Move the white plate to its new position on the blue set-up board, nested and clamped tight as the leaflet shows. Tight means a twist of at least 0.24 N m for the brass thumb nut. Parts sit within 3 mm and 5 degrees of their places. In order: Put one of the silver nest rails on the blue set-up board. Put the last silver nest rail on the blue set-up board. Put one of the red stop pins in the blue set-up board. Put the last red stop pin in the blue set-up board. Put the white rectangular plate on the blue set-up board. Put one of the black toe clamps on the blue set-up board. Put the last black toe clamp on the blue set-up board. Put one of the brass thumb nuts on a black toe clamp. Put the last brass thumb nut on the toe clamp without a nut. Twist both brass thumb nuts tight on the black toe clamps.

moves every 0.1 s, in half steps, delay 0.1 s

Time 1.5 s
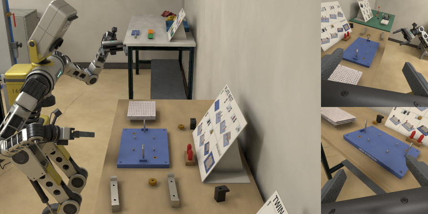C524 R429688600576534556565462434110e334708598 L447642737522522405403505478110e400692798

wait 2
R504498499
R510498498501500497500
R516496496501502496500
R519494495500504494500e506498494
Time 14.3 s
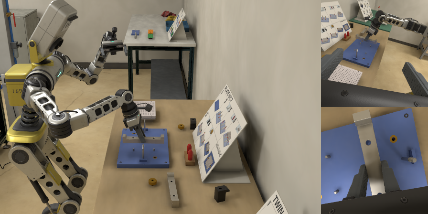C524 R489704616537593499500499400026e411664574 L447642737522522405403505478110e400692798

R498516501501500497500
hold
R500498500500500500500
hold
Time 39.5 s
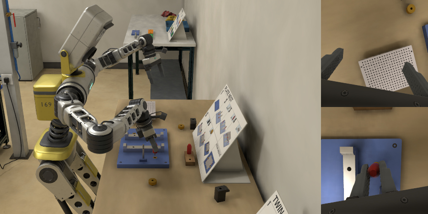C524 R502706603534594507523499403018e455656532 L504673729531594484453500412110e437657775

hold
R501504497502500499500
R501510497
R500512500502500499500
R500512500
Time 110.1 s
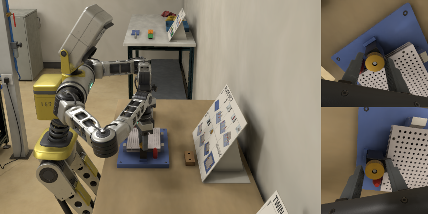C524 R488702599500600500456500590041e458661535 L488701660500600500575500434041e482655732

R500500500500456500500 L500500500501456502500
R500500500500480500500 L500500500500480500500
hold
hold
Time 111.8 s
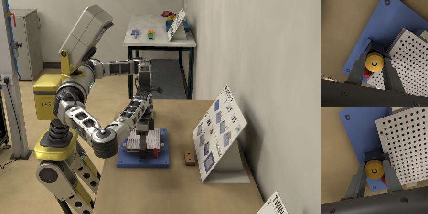C524 R488702599500600500515500599030e458662535 L488701660499600500523500403031e482654732

R502500499500604500500 L498500501498600501500
R501500497498604501500 L498500501498600501500
R501500497498604501500 L498500501498602501500
R501500497498604501500 L500500500498602501500
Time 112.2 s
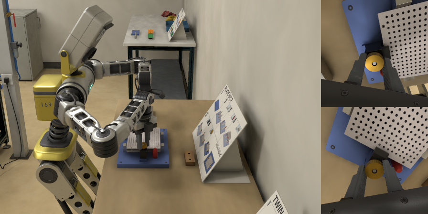C524 R488702599500600500580500560030e458661535 L488701660499600500448500414031e482654731

R499500498498602501500 L500500500498602501500
R499500498498602501500 L498500501498602501500
R499500498498604501500 L498500501498602501500
R499500498498602501500e499496498 L498500501498602501500
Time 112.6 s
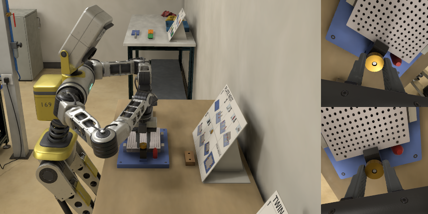C524 R488702599500600501599500486030e458661535 L488701660500600500403500475031e482655731

R501500497498602501500 L500500500498602501500
R501500497498602501500 L500500500500602500500
R499500498498602501500 L498500501500602500500
R499500498500602500500 L498500501501602502500
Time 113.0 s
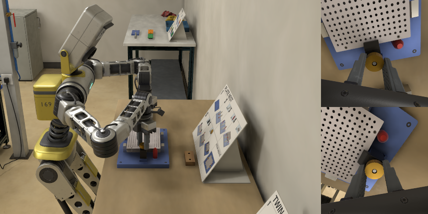C524 R488702599500600500561500421030e458661535 L488701660500600500414500551031e482655732

R500500500500602500500 L498500501500602500500
R501500497500602500500 L500500500500602500500
R501500497500602500500e500494500 L500500500500602500500
R499500498500602500500 L500500500500600500500
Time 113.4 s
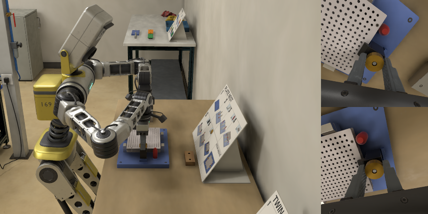C524 R488702599500600500488500401030e458662535 L488701660500600500474500597031e482656732

R499500498500602500500 L498500501500600500500
R499500498500602500500 L498500501498602501500
R499500498500602500500 L498500501498602501500
R501500497500600500500 L500500500500600500500
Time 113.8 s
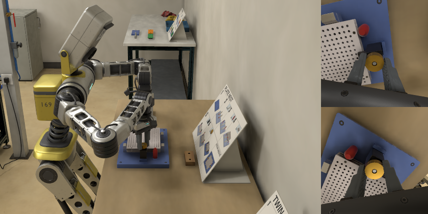C524 R488702599500600500421500438030e458661535 L488701660500600500549500587031e482656731

R501500497500576500500 L500500500500576500500
R501500497500544500500 L500500500500544500500
R499500498500520500500 L498500501500520500500
R499500498500508500500 L498500501500508500500
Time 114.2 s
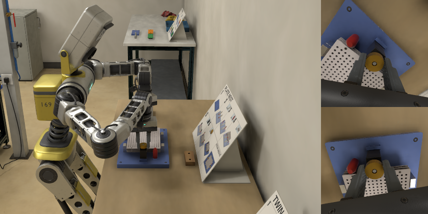C524 R488702599500600500401500490030e458662535 L488701660500600500588500547031e482656731

hold
hold
R501500497500498500515 L500500500500498500515
R501500497500498500511 L500500500500498500511
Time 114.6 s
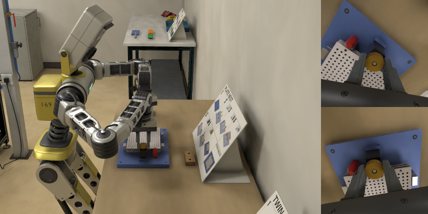C524 R488702599500600500400500493030e458662535 L488701660500600500590500544031e482656731

R500500500
hold
R500500500500490500500 L500500500500490500500
R500500500500464500500 L500500500500464500500
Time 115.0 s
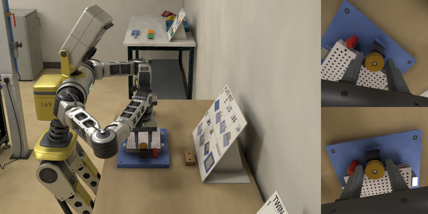C524 R489702599500600500400500493041e458662535 L488701660500600500589500545042e482656731

R500500500500436500500e500492500 L500500500500438500500e501492502
R500500500500416500500 L500500500500416500500
R500500500500404500500 L500500500500402500500
R500500500500398500500 L500500500500398500500
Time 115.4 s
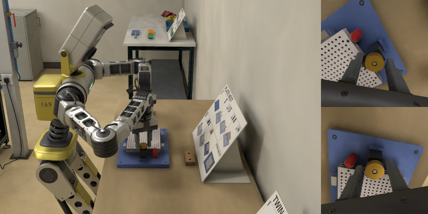C524 R489702599500600500413500451041e458661535 L488701660500600500562500578042e482655732

R500500500500398500500 L500500500500398500500
R500500500500398500500 L500500500500400500500
R500500500500398500500 L500500500500400500500
R500500500500400500500 L500500500500398500500
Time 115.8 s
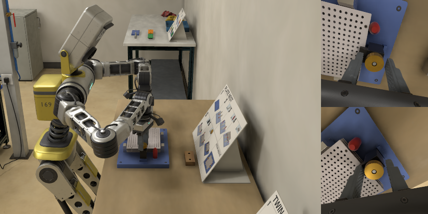C524 R489702599500600500472500404041e458661535 L488701660500600500490500599042e482656732

R500500500500400500500 L500500500500398500500
R500500500500398500500e500494500 L500500500500398500500
R500500500500398500500 L500500500500398500500
R500498500500398500500 L500500500500398500500
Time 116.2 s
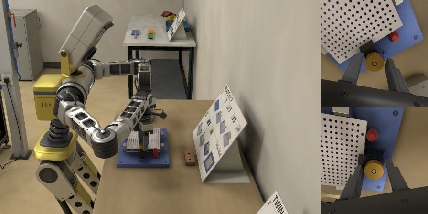C524 R489702599500600500547500412041e458661535 L488701660500600500423500563042e482656732

R500500500500398500500 L500500500501400502500
R500500500500398500500 L500500500500400500500
R500500500500398500500 L500500500500398500500
R500500500501400502500 L500500500500398500500e500492500
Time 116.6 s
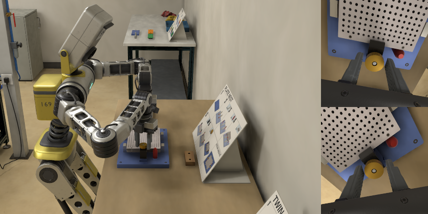C524 R489702599500600500596500471041e458661535 L488701660499600500400499491042e482656732

R500500500501400502500 L500500500500398500500
R500500500500398500500e499494498 L500498500500398500500
R500500500500398500500 L500498500500398500500
R500500500500398500500 L500500500500398500500
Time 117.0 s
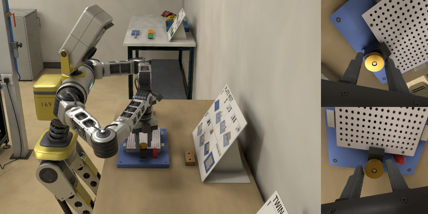C524 R489702599500600500589500546041e458661535 L488701660499600500435499424042e482655732

R500500500500398500500 L500502500501400502500
R500500500500398500500 L500500500501400502500
R500500500500400500500 L500500500502398499500
R500500500500400500500 L500500500502398499500
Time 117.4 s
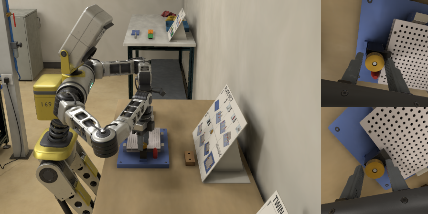C524 R489702599500600500531500595041e458661535 L488701660499600499507499400042e482655732

R500500500500398500500 L500500500500398500500
R500500500500398500500 L500500500500398500500
R500500500500410500500e500494500 L500500500501410502500
R500500500500440500500 L500500500501440502500
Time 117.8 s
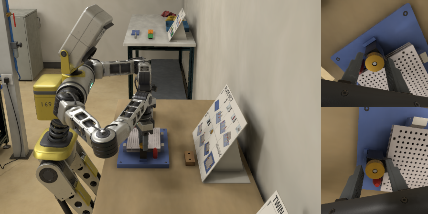C524 R489702599500600500456500590041e458661535 L488701660500600500575500434042e482655732

R500500500500468500500 L500500500500470500500
L500500500500488500500
hold
hold
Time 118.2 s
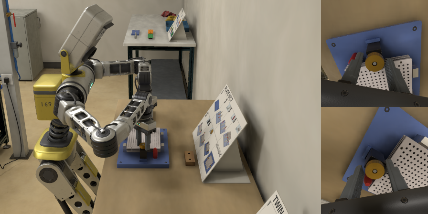C524 R489702599500600500431500572041e458661535 L488701660499600500591500460042e482655732

R500500500500500500460 L500500500500500500460
hold
hold
hold
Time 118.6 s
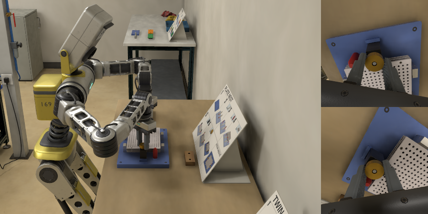C524 R488702599500600500431500572031e458661535 L488701660499600500592500460031e482655732

R502500499500510500500 L498500501500512500500
R502500499500536500500 L498500501500538500500
R502500499500564500500 L500500500500564500500
R502500499500586500500 L500500500500584500500
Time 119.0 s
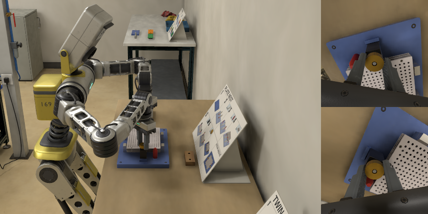C524 R488702599500600500440500580031e458661535 L488701660499600500586500449031e482655732

R502500499500598500500 L498500501500596500500
R502500499500602500500 L498500501500600500500
R502500499500602500500 L498500501500602500500
R502500499500604500500e499496498 L498500501498602501500
